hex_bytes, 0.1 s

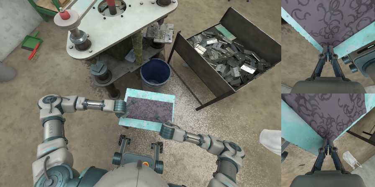R 201 839 92, 29 92 28, 61 -40 68, 2. L -112 837 154, 1 100 -1, 64 -1 -76, 2. Base. Head 10 69. Camera 1351, 0 93 36, 100 0 0

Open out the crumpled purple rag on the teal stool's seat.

7F980C7EF83A83D7DBFFF7FB7FE7EB7EE828847FF6800800800800800
